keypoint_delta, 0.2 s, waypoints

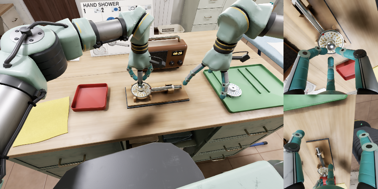R 256 392 390, 1 100 0, -50 1 -87, 142, tips 0 -82 147, 71 41 147, -71 41 147. L -8 422 435, 0 100 0, 2 0 -100, 23, tips 0 22 143, 16 -9 142, -16 -9 142. Base. Head -15 50. Camera 533, 0 77 64, 100 0 0

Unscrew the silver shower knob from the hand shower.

L502515499500501477499501522t500509504i511493505m489493505 E500500
